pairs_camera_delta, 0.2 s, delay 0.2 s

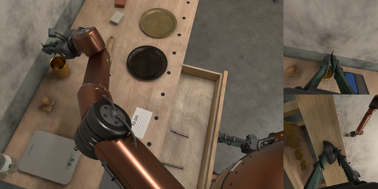R 373 205 1084, -96 -26 10, 2 -41 -91, 32. L -375 -185 912, -77 -3 63, 36 -85 39, 6. Camera 1113, 2 -41 -91

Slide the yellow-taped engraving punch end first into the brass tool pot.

R: position x=+3 y=+1 z=-1 rotation rx=-0.1 ry=+0.0 rz=+0.0 grip=-32 | L: position x=+2 y=+20 z=+46 rotation rx=-0.1 ry=-0.1 rz=+0.6 grip=-6
